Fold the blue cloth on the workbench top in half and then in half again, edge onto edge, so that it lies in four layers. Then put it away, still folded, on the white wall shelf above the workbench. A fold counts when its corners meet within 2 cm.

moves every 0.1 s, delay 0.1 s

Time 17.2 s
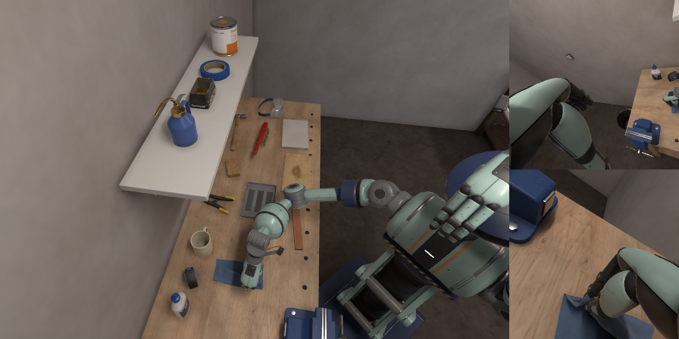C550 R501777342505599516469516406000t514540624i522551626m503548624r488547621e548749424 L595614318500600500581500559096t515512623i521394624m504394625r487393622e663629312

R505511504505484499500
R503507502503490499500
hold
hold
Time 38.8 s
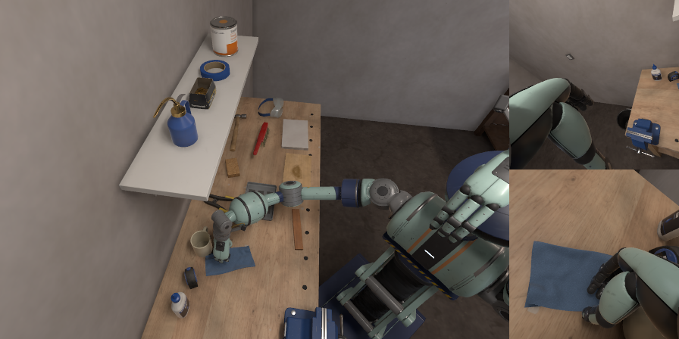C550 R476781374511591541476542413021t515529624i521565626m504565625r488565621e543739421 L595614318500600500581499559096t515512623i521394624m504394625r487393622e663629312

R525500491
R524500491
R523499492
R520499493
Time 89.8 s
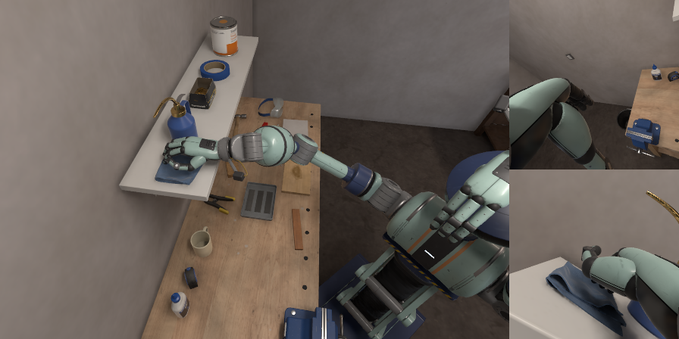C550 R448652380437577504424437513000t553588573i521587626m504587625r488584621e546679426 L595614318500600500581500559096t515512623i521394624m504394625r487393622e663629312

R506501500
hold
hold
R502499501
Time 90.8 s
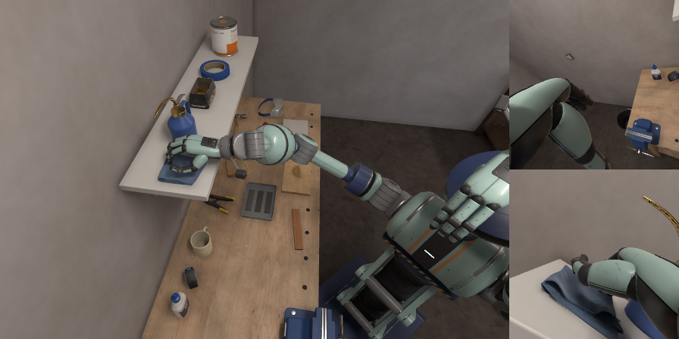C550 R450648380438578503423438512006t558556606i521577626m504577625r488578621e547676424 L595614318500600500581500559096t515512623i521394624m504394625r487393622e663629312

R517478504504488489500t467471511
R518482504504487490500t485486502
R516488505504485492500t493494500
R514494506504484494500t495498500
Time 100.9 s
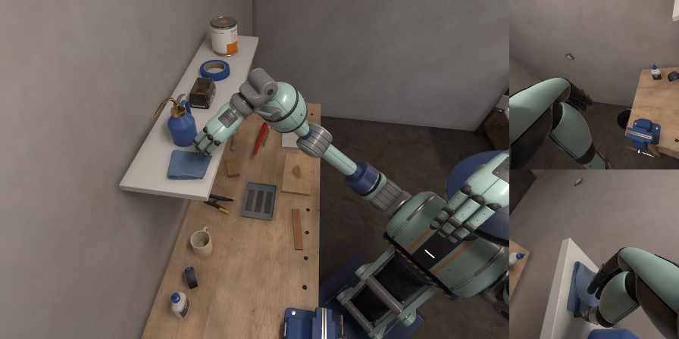C550 R470639385450584519448488415020t515529625i521564625m504565626r488565622e554662418 L595614318500600500581500559096t515512623i521394624m504394625r487393622e663629312

R502501501e495498495 L502494501e488496496
Re493498499 L502489501e489492495
Re491498501 L502487501e489489495
Re491497502 L502484501e489486495
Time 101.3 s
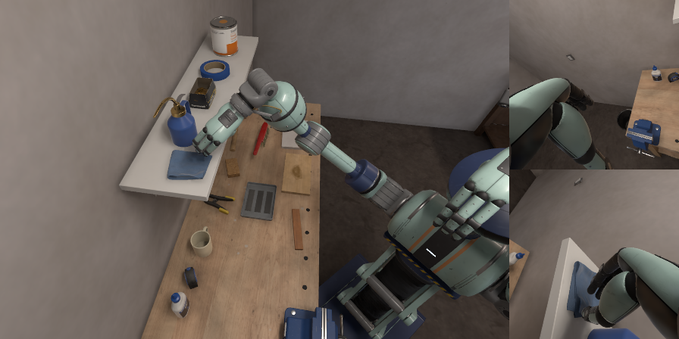C550 R470639385450584519448488416020t515529625i521564625m504565626r488565622e552661423 L595610318500600500581500559096t515512623i521394624m504394625r487393622e663625312

Re491497503 L502482501e489483495
Re491495504 L502480501e489482495
R502500501e492494504 L502479501e489481495
Re493494503 L502479501e489481495
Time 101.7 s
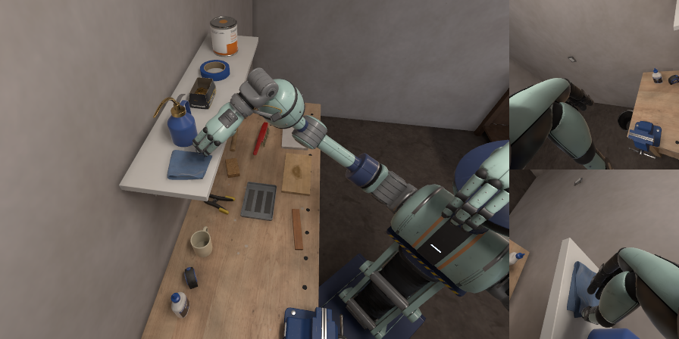C550 R470639385450584519448488416020t515529625i521564625m504565626r488565622e550660429 L595601318500600500581500559096t515512623i521394624m504394625r487393622e663616312

Re494493502 L502480501e489482495
R502500500e494493500 L502482501e489484494
Re495493498 L502485500e488487495
Re495494496 L502487500e488490495
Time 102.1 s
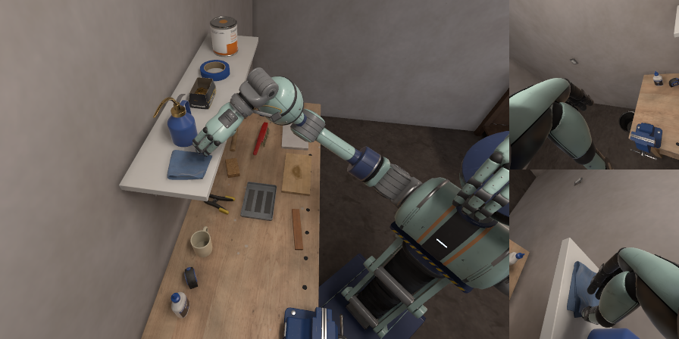C550 R470639385450584519448488416020t515529625i521564625m504565626r488565622e550658434 L595593318500600500581500559096t515512623i521394624m504394625r487393622e664608312

L502491501e488494496
R502499501 L502494501e487497496
R502499501
hold
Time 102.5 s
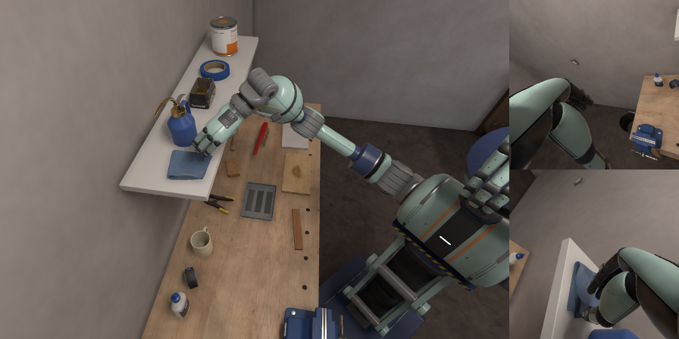C550 R470639385450584519448488416020t515529625i521564625m504565626r488565622e550657436 L594590318500600500581500559096t515512623i521394624m504394625r487393622e664604312

hold
R499501500498500493500
R496504499496501486500
R494506497494501483500
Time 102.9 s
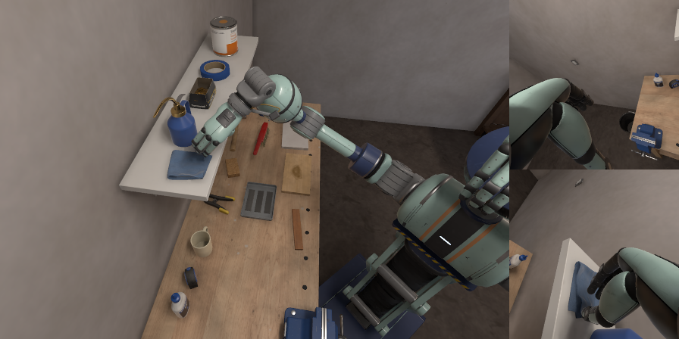C550 R469640385458589517446491416020t515529625i521564625m504565626r488565622e549655432 L595590318500600500581500559096t515512623i521394624m504394625r487393622e664605312

R495507497494501483500 L502500500
R496508497495501483500
R498508498496501485500
R501505499497501490500
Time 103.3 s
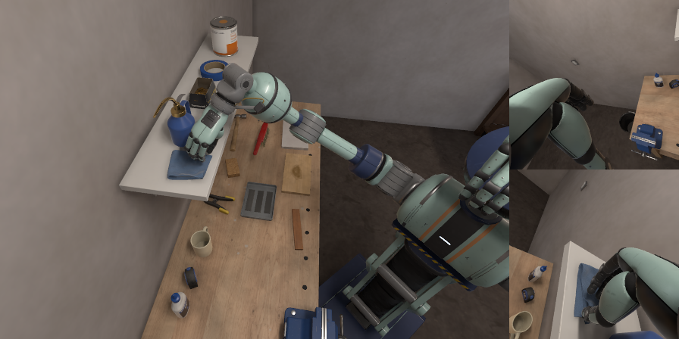C550 R467644383481598510444498417020t515529625i521564625m504565626r488565622e547649420 L594590318500600500581500559096t515512623i521394624m504394625r487393622e664605312

hold
hold
hold
hold
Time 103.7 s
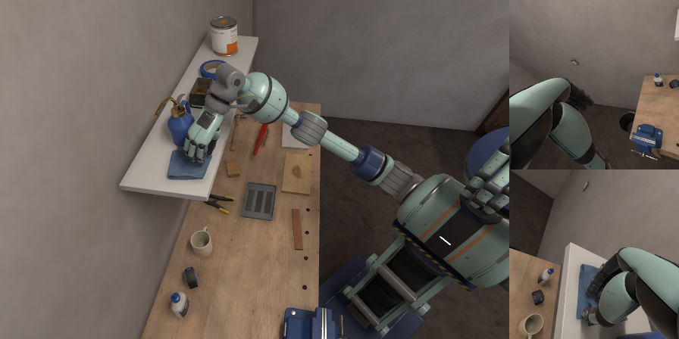C550 R467644383485598509443499418020t515529625i521564625m504565626r488565622e547648418 L595590318500600500581500559096t515512623i521394624m504394625r487393622e664605312

hold
hold
R503501500
hold
R504500500
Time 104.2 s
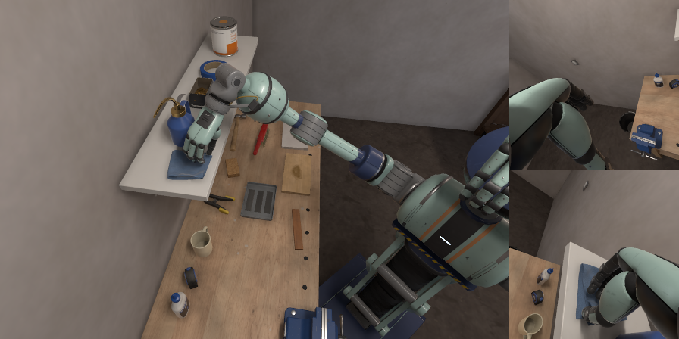C550 R467644383485598509443499418020t515529625i521564625m504565626r488565622e547648418 L595590318500600500581500559096t515512623i521394624m504394625r487393622e664605312

hold
hold
R505504501
R505508501
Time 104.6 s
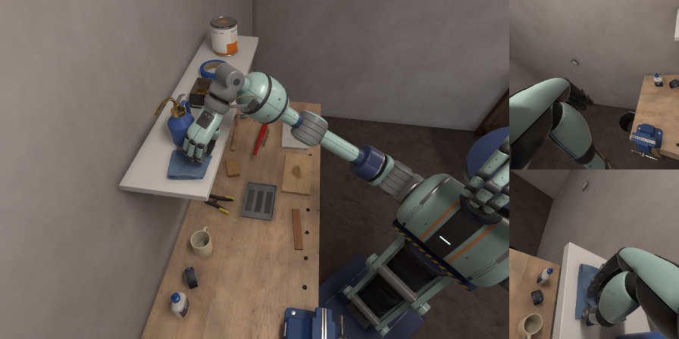C550 R467644383485598509443499418020t515529625i521564625m504565626r488565622e547648418 L595590318500600500581500559096t515512623i521394624m504394625r487393622e664605312

R504510501499499500500
R504509501
hold
hold
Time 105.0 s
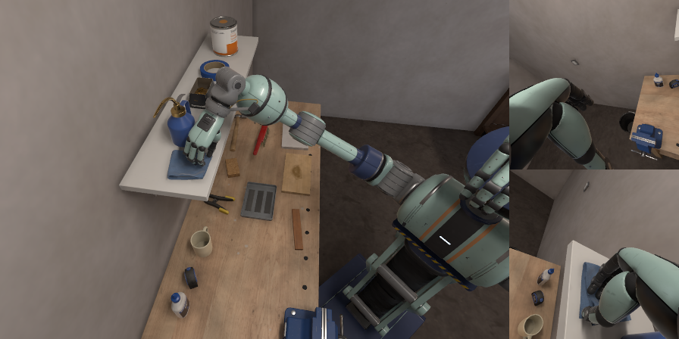C550 R467646383484598508444497417020t515529625i521564625m504565626r488565622e547651421 L595590318500600500581500559096t515512623i521394624m504394625r487393622e664605312

hold
hold
R501504500t500502500m500498500r500498500
R501504499t500506500i500497501m500494500r500495500
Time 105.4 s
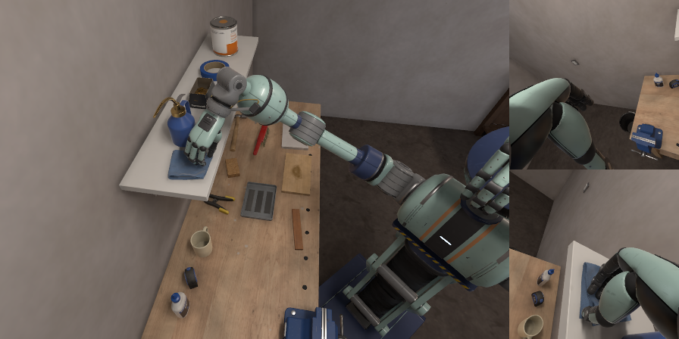C550 R467646383484598507444497417019t515529625i521563625m504565626r488565622e547651421 L595590318500600500581500559096t515512623i521394624m504394625r487393622e664605312

R501504498r500495500
R501504498t500506500i500497501m500494500r500495500
R500505498t500505500i501495500m500494500r500495500
Rt500505499i501496500m500494499r500495500
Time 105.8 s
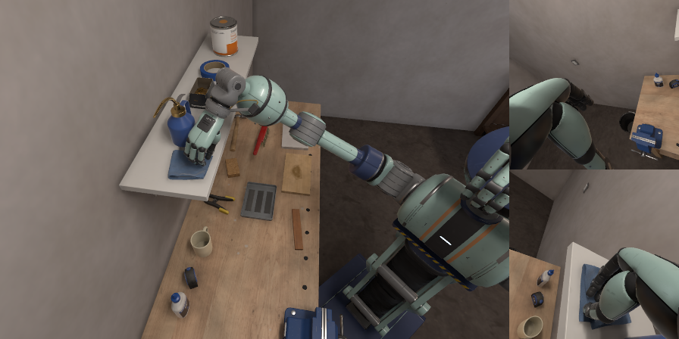C550 R467646382484598507444497417007t515536625i520558625m504558626r488559622e546650419 L595590318500600500581500559096t515512623i521394624m504394625r487393622e664605312

R501505500t500505499i501496500m500494499r500495500
Rt500505500i500497501m500495500r500494500
R502505501i500497500m500495500r500494500
Rt500505500i500496500m500495500r500494500
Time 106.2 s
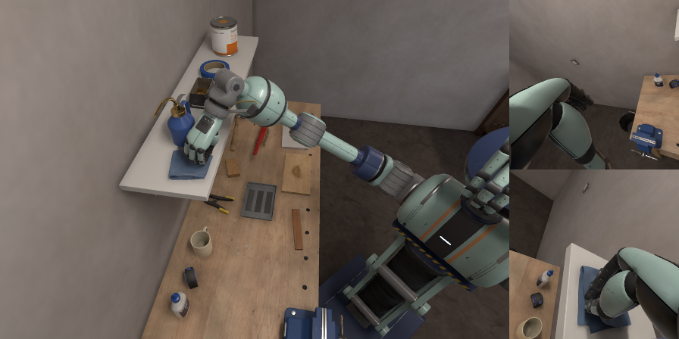C550 R466646381484598507444497417000t515540625i521552626m504551626r488552622e546650418 L595590318500600500581500559096t515512623i521394624m504394625r487393622e664605312

Rt500507499i500495499
R502504502501500500500t500510497i500497499m500496498
R502499501503500503500t502524490i499489495m501491495
R502493501505500507500t504537481i498481491m501487493
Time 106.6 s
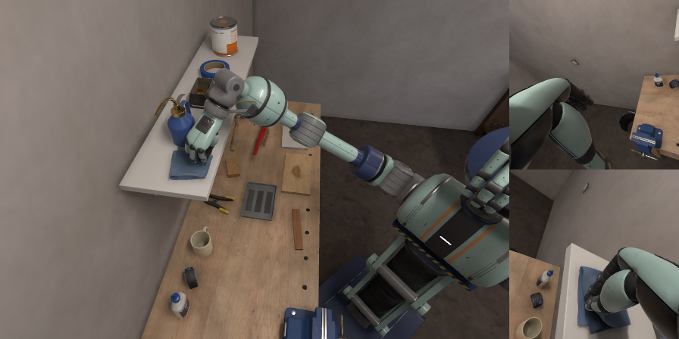C550 R466646381484598508444498417000t515541625i521549625m504550627r488547622e546650418 L595590318500600500581500559096t515512623i521394624m504394625r487393622e664605312

R502488500506499510500t506542477i497479489m501485492
R502485500506498510500
R500486500506497509500
R497487501506495509500
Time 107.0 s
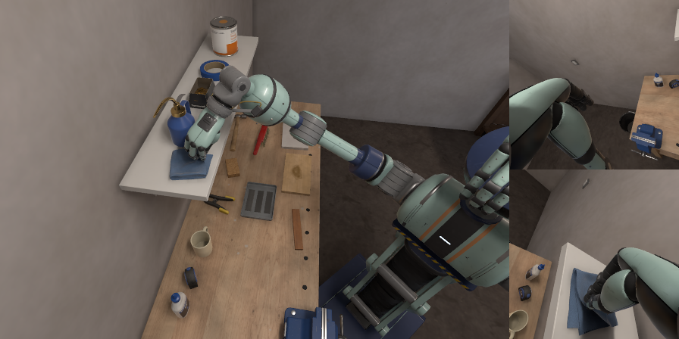C550 R465641381471594516446498416000t514545624i522549625m505550627r488547622e547648419 L595590318500600500581500559096t515512623i521394624m504394625r487393622e663605312

R495490505505491508500
R495494508503488506500m501484491
R498497507501491503500
R503500503500496501500
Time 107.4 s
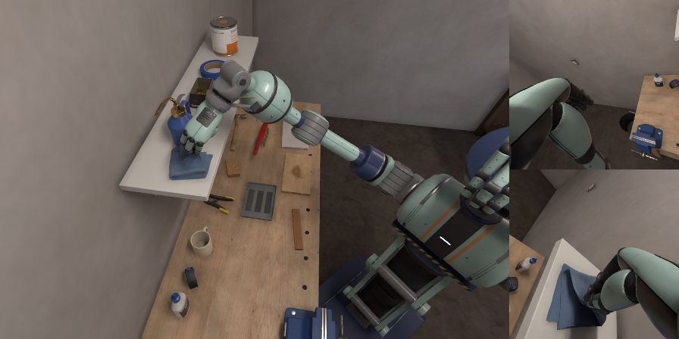C550 R461637383460590517457498410000t514547624i522549625m503550627r488547622e548645416 L594590318500600500581499559096t515512623i521394624m504394625r487393622e663605312

R505501501t507536479
hold
hold
R508503496499507497500
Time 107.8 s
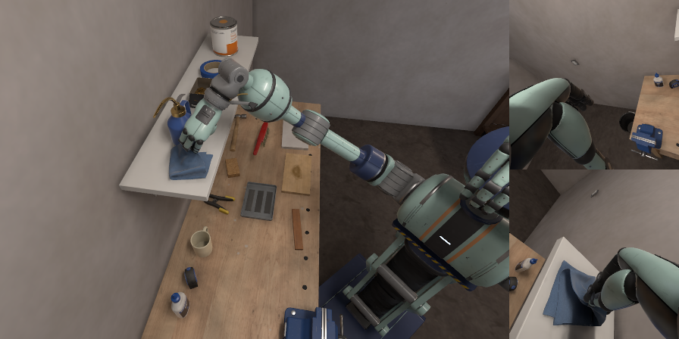C550 R461637383460590516459498409000t513548623i522549625m503550628r488547622e548645416 L595590318500600500581500559096t515512623i521394624m504394625r487393622e664605312

R513507493497513494500
R514512494495513492500e496503494
R511515499493508490500
R508515503493503489500
